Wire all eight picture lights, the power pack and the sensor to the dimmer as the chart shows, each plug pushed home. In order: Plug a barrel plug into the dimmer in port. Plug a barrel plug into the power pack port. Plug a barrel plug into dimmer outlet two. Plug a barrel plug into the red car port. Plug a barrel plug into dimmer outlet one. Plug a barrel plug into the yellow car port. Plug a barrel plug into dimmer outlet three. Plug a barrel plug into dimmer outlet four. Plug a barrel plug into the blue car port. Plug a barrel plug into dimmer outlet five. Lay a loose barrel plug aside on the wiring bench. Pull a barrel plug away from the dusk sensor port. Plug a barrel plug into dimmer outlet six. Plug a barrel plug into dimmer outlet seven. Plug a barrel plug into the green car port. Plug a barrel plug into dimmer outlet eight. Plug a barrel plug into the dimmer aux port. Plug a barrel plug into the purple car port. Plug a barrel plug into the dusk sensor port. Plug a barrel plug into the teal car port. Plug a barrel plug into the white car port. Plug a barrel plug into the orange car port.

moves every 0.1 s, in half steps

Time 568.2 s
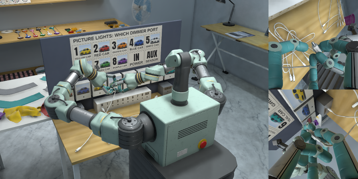C528 R472671586413543522497540408020t500528602i512504648m488505649e586635602 L469674588560571536561430537026t500523633i517489632m483490632e417650500

Lt500499500
Lm499500500
Li501500500m499500500
hold
hold
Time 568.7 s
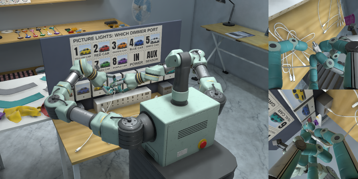C528 R472671586413543522497540408020t500528602i512504648m488505649e586635602 L468674588560571536561429537028t500522633i519489632m481489632e417650500

hold
hold
L497496503
L493496513
L485496521
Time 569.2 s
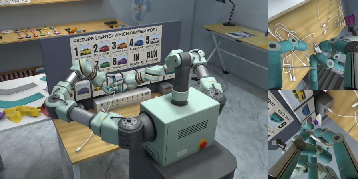C528 R472671586413543522497540408020t500528602i512504648m488505649e586635602 L468674589560571536561429537028t500522633i519489632m481489632e417650501

L480496524
L475488521
L473482512
L472474504
L475472494
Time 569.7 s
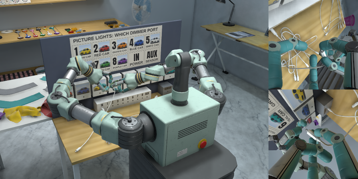C528 R472671586413543522497540408020t500528602i512504648m488505649e586635602 L462672593560571536561429537028t500522633i519489632m481489632e419648503

L476468490
L476470488
L480472489
L486478489
L494486492
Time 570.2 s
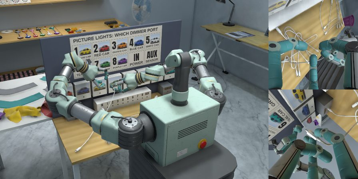C528 R472671586413543522497540408020t500528602i512504648m488505649e586635602 L457666591560571536561429537028t500522633i519489632m481489632e418644502

hold
hold
hold
hold
hold
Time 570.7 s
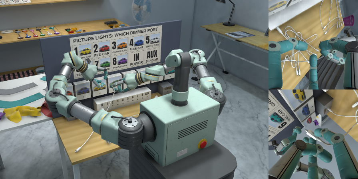C528 R472671586413543522497540408020t500528602i512504648m488505649e586635602 L456665591560571536561429537028t500522633i519489632m481489632e418644501

hold
hold
L496498483499492504500
L490498465496484507500
L482498443491476512500
R503498497 L481500432488472516500
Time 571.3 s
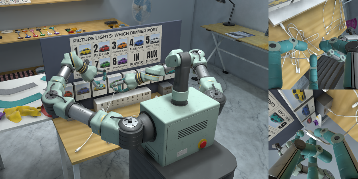C528 R472671586413543522497540408020t500528602i512504648m488505649e586635602 L454666586554574539560433543028t500522633i519489632m481489632e415643496

R504506501501500494500 L480502428486468515500
R507518506505500487500 L479504430486468515500
R508528510507498479500e485472494 L480506434486466515500
R507538512508498475500 L480508436485466513500
R507542516509498471500 L481508440485466511500
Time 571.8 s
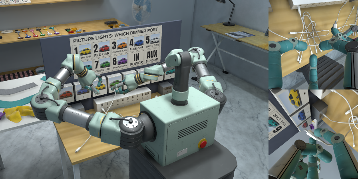C528 R473675588417551523502543410020t500528602i512504648m488505649e585631601 L449667571534584543553445565028t500522633i519489632m481489632e410638481

R507548516509500469500e468468488 L482510443485466511500
R506548518509500469500 L484510447485466511500
R504548517509500469500 L485510449484466509500
R504548519507500469500 L485510449484464507500
R504550519505502468500e450476484 L487514450484464507500
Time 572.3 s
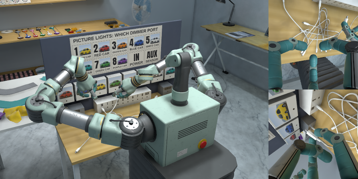C528 R474688592432568527513548413020t500528602i512504648m488505649e577625599 L444670559517590539536457583028t500522633i519489632m481489632e409636473

R502550519505502468500 L487516452484464507500
R500548516505502468500 L487518452485466505500
R501548515505502468500 L486518454485466505500
R501548515505504470500 L486522456483464502500
R498550516503504470500 L485524458483464502500
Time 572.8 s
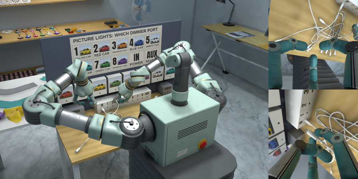C528 R474700597450581531524547415020t500528602i512504648m488505649e565621595 L440675548504595531512469594028t500522633i519489632m481489632e408634468

R497552520503504470500e433508480 L485524458485464501500
R495554523503504470500 L485526458485464501500
R494554527502504474500 L487526460485464501500
R492554533502502482500 L489528460484464498500
R491548539500502490500 L490528463486464499500
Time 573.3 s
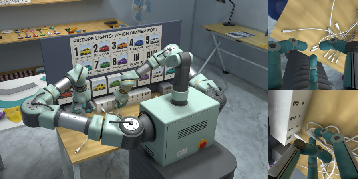C528 R472713603470589533531542415020t500528602i512504648m488505649e552625591 L436682538497598520485480597028t500522633i519489632m481489632e408635464

R489536539 L490530463486464497500
R488524532 L490532465488462497500
R495512521 L490534465489462495500
L491534467489462495500
L491536469489464495500
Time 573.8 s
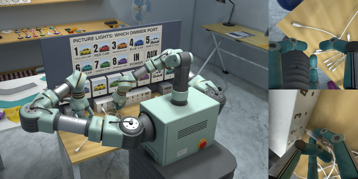C528 R470719609471590533531542415020t500528602i512504648m488505649e549631592 L433690530496599509456490589028t500522633i519489632m481489632e407639461

L492538472489464495500
L494538472491464496500
L496538474491462494500
L495534478493468494500
L495528485495474497500
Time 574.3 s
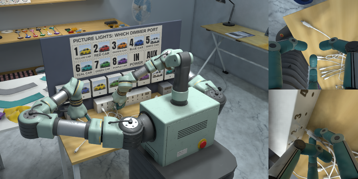C528 R470719609471590533531542415020t500528602i512504648m488505649e549631592 L431699524499600501433499574028t500522633i519489632m481489632e406644458

L500516490498484500500
hold
L502498499500498500500
R502496499
hold
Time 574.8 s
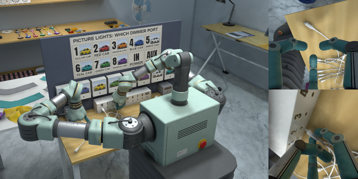C528 R470719609471590533531542415020t500528602i512504648m488505649e549631592 L431702523500600500427500569028t500522633i519489632m481489632e406646457

hold
R500498502500496500500 L504496499
R499498504500492500500
R499498506500490500500
R499496506502490500500
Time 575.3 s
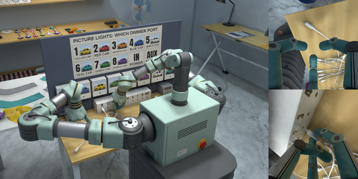C528 R470719610470590532534542416020t500528602i512504648m488505649e549632592 L431701523500600500428500569028t500522633i519489632m481489632e406646457

R499496504501492502500
hold
hold
R502498499500500500500
hold
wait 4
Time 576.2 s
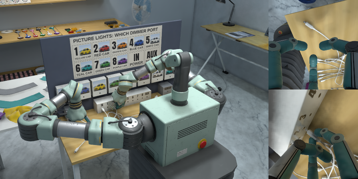C528 R469719611469590532537542417020t500528602i512504648m488505649e550632593 L431701523500600500428500569028t500522633i519489632m481489632e406646457

R504496499
hold
hold
hold
R502498500505504503500
R502498500509506504500
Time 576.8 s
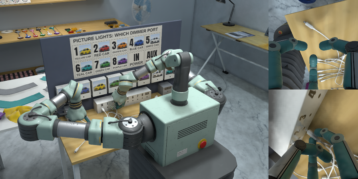C528 R469719611469589533536543417020t500528602i512504648m488505649e550632593 L431701523500600500428500569028t500522633i519489632m481489632e406646457

hold
R502498500
hold
hold
hold
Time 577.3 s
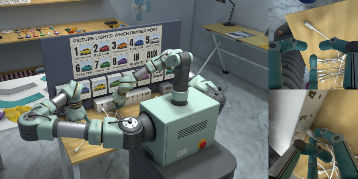C528 R469719611468588536534546418020t500528602i512504648m488505649e549632592 L431701523500600500428500569028t500522633i519489632m481489632e406646457

hold
hold
R502496500
R501496502
R501498504
R501498504
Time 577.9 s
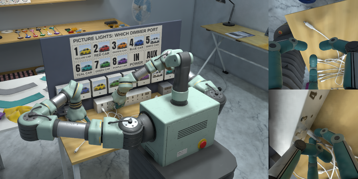C528 R469719612468588536534546418020t500528602i512504648m488505649e549632592 L431701523500600500428500569028t500522633i519489632m481489632e406646457

R501498506
R501498506
R500498508
R502498509
R503496507501500502500
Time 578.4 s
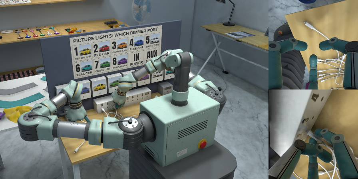C528 R469719613468588536534546418021t500528602i512506648m488507649e549633592 L431701522500600500428500569028t500522633i519489632m481489632e406646457

hold
hold
hold
R501498504
R499498506e489500495
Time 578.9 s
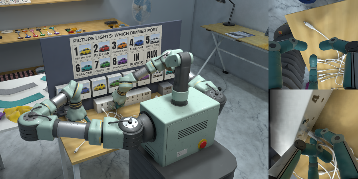C528 R469719613467587536534546418021t500528602i512506648m488507649e550633592 L431701523500600500428500569028t500522633i519489632m481489632e406646457

hold
R498496508
hold
hold
R502498500
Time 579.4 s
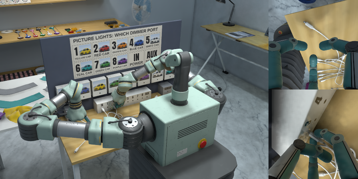C528 R468719614467587536534547418019t500528602i510505648m489506649e549632592 L431702523500600500428500569028t500522633i519489632m481489632e406645457

hold
hold
Rt500500498
Rt500499498
Rt500499498
hold
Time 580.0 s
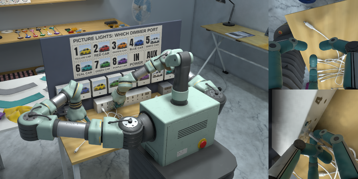C528 R468719614467587536534547418016t500527600i509504647m491506648e549632592 L431701523500600500428500569028t500522633i519489632m481489632e406645457

hold
Rt500501501
hold
Ri504503500m495503500
Rt500499498i505503500
hold
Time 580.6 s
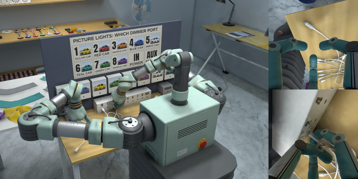C528 R468719614467587536534547418021t500528599i512506647m487508648e549632592 L431701523500600500428500569028t500522633i519489632m481489632e406645457

Ri505503500m495503500
Ri505503499m495503499
Ri505503500m496502499
hold
Rt500501501
Ri501501500
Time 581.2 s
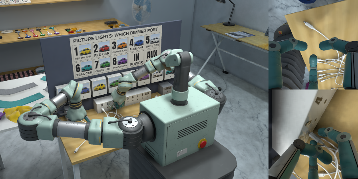C528 R468719614467587536534547418031t500528601i518510646m482510647e549632592 L431701523500600500428500569028t500522633i519489632m481489632e406645457

Rt500501502
Rt500501502
Rt500500502
Rt500500502
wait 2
R506498493506500501500
R509498488513500505500e502506500
R511500480519500508500
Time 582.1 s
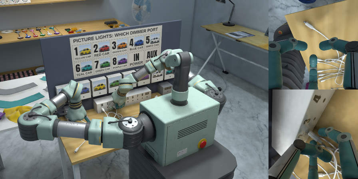C528 R468719613466585540533551421031t500528602i518510646m482510647e549632592 L431702523500600500428500569028t500522633i519489632m481489632e406645457

R513500480518502510500e505512505
R511498480518500510500
R511500480518500510500
R508500483515500508500
hold
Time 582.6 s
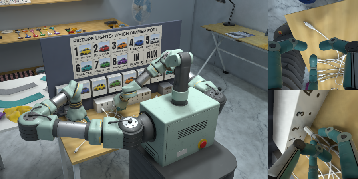C528 R470719609460576551529563428031t500528602i518510646m482510647e549633592 L431701523500600500428500569028t500522633i519489632m481489632e406646457

hold
hold
R504498499i495498500m505497499
Ri495498501m505497501
Ri495497501
Ri495497500m505497500
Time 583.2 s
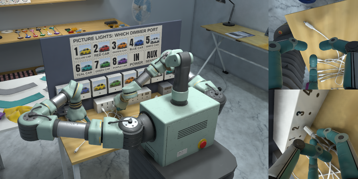C528 R470719609460576551528564428025t500528602i514509647m486508648e549633592 L431701523500600500428500569028t500522633i519489632m481489632e406646457

Ri495497500m506497499
Ri495497500m506496499
Ri495497499
Rm503498499
Ri494496498m505498498
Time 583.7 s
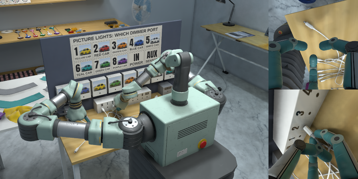C528 R470719609460576551528563428017t500528603i509505648m491505648e549633592 L431701523500600500428500569028t500522633i519489632m481489632e406646457

Rt500499498i492496497m506497497
Ri492496496m508497496
Rt500499498i490496495m510497495
Rt500500498m512497494
Ri490497495m512498494
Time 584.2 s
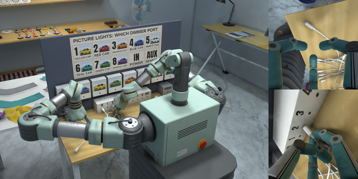C528 R470719609460576551528563428014t500527600i508504647m491503647e549633592 L431701523500600500428500569028t500522633i519489632m481489632e406646457

hold
R501496502
R501496504
R500496508
R498496510
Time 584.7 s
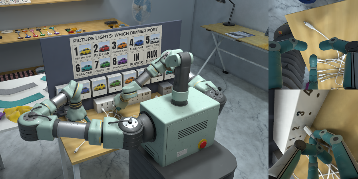C528 R470719609460576551529563428015t500528599i508505647m492504647e549633592 L431701522500600500428500569028t500522633i519489632m481489632e406646457

R497498512
R497498514
R497498514t500499499i498498498m500498500
R499496512i499495498m499495500
Rt500500501i499493497m498493500
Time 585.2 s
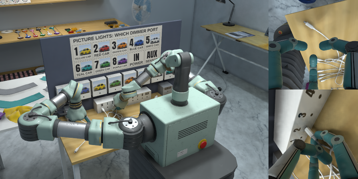C528 R470719610460576551529563428016t500527598i507507647m493507647e549633592 L431701522500600500428500569028t500522633i519489632m481489632e406646457

Ri498489497m499490500
Ri497488497m501489499
Rt500501502m503489498
hold
hold
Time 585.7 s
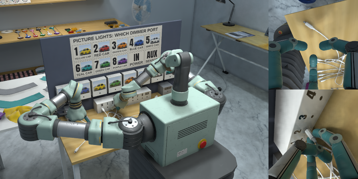C528 R469719611460576551529563428018t500528601i510501647m488499649e549633592 L431702523500600500428500569028t500522633i519489632m481489632e406646457

R501494502t500499499i496495498m504508499
Ri505503500m498508500
Rt500499498
Ri504504500m495502500
Ri504504500m492498500
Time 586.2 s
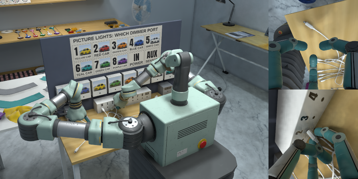C528 R469719612460576551528564428023t500527599i515503647m485506649e549633593 L431701523500600500428500569028t500522633i519489632m481489632e406646457

Rt500500501i504504500m494498500
Ri504505499m498501499
Rt500501502m500505499
Rt500501502i501504500
Rt500501502m500504498
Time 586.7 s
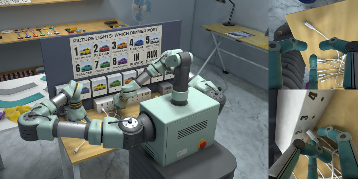C528 R469719612460576551528564428031t500528601i518509647m481509648e549633592 L431701523500600500428500569028t500522633i519489632m481489632e406646457

hold
Rm501501499
hold
hold
hold
R505498495
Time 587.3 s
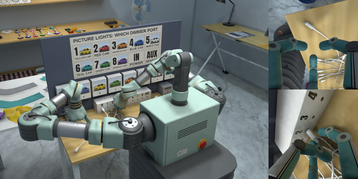C528 R469719612460576551528563428031t500528602i518510647m482510647e549633592 L431701523500600500428500569028t500522633i519489632m481489632e406646457

R506498491
R509496488
R509496488
R509496490
hold
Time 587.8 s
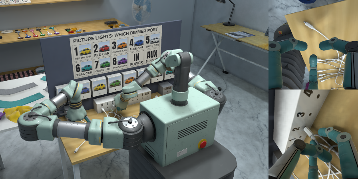C528 R470719609460576551528563428031t500528602i518510647m482510647e550633592 L431701523500600500428500569028t500522633i519489632m481489632e406646457

hold
hold
R502494499
R502490499
R502490499
hold
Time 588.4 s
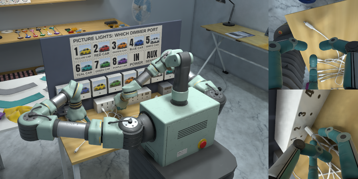C528 R470718609460576551528564428031t500528602i518510647m482510647e550632592 L431701523500600500428500569028t500522633i519489632m481489632e406646457

hold
hold
Ri492496500m509495500
Ri490495500
Ri490494500m510494500
hold
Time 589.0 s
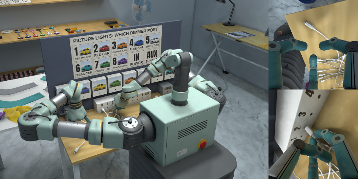C528 R470718609460576551528563428019t500529602i510506648m490506648e550632592 L431701523500600500428500569028t500522633i519489632m481489632e406646457

Rm505497499
Ri495497498m508496497
R502496500i492496496m510495495
Ri490496494m512495494
Ri488496493m513495493
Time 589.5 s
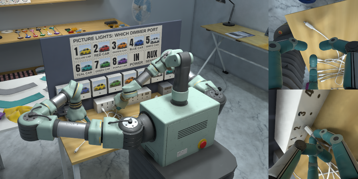C528 R470718609460576551529563428016t500528602i509504647m491504648e550632592 L431701523500600500428500569028t500522633i519489632m481489632e406646457

Rt500500499i486496492m514495492
Ri485497492m515496491
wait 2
R501496502
R501496504
R501498506
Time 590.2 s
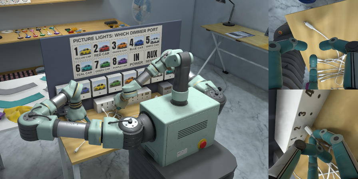C528 R470718609460576551529563428016t500528601i509504647m492504647e550632592 L431701523500600500428500569028t500522633i519489632m481489632e406646457

R498498510
R497498512
R497498512t500500501i497500500m502500500
R497500514t500499500i495499499m503499500
R495500513t500500499i493497498m505497499
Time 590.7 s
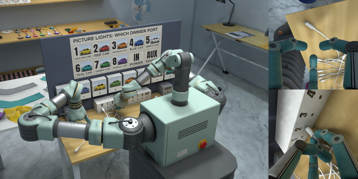C528 R470718610460576551529563428019t500528602i509507648m491507648e550633593 L431701522500600500428500569028t500522633i519489632m481489632e406646457

Ri491494496m507494497
Ri489490494m509489495
Ri488486491m512486492
hold
hold
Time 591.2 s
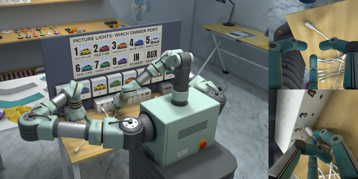C528 R469719610460577551529563428016t500528600i508503647m491503648e549633592 L431701522500600500428500569028t500522633i519489632m481489632e406646457

hold
hold
R499496512
R499498512
R499498514
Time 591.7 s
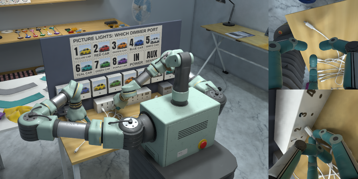C528 R469719610460577551529563428015t500528600i508503647m491503648e549633593 L431701522500600500428500569028t500522633i519489632m481489632e406646457

R497498514i497502499m504503498
R497498514i496504499m506504497
Rt500500501i495504498m508504495
R501500506i493499497m510499494
Rt500500502i491493495m512493493
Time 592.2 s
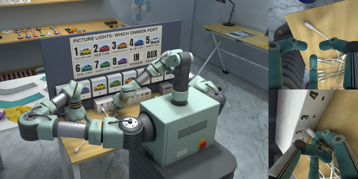C528 R469719612460576551529563428021t500528601i509510648m491510647e549634593 L431702523500600500428500569028t500522633i519489632m481489632e406646457

Ri488488493m513488493
hold
hold
Rt500500499i496498499m502498500
Rt500500498i494497498m503498500
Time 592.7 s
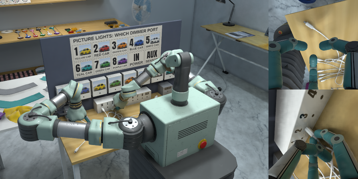C528 R469719611460576551529563428018t500528602i510506648m491506647e549634593 L431701522500600500428500569028t500522633i519489632m481489632e406646457

R500496510i492496497m504497500
Ri489492495m506494498
R498498510t500500501i487490493m508492496
R497500512i486487491m510489493
hold
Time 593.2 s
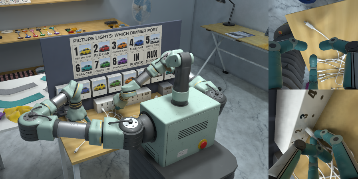C528 R469719611460577551529563428017t500528602i509505648m491505648e549634593 L431701522500600500428500569028t500522633i519489632m481489632e406646457

hold
R497496514
hold
Ri497499498m504500498
Rt500500499i495498496m505499497
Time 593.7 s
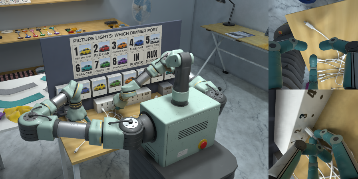C528 R469719611460577551529563428018t500528602i509506648m491506648e549634593 L431701522500600500428500569028t500522633i519489632m481489632e406646457

Ri493498495m507499495
Ri491493493m509495494
R501498506i489489492m510491493e497498497
R503498503t500500501i487486491m512487493
R504496501
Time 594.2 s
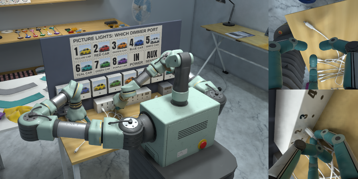C528 R469719611461577551529563428017t500528601i509505646m491505646e549633592 L431701523500600500428500569028t500522633i519489632m481489632e406646457

R504494499
R506492499
R507494497
hold
hold
